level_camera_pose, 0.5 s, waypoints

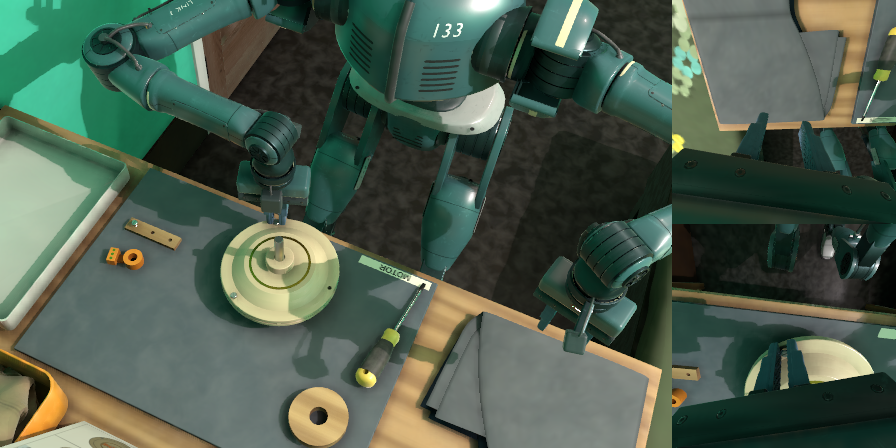R -61 1034 695, 1 100 2, 100 0 -8, 10. L 346 913 432, 0 100 0, -77 0 64, 40. Base. Camera 1104, 3 83 55, 100 -4 0
R485758424501600502600500492010 L587728358500600500423500564040 B500500500

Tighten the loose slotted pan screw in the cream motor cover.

R485758424501600502599499484000
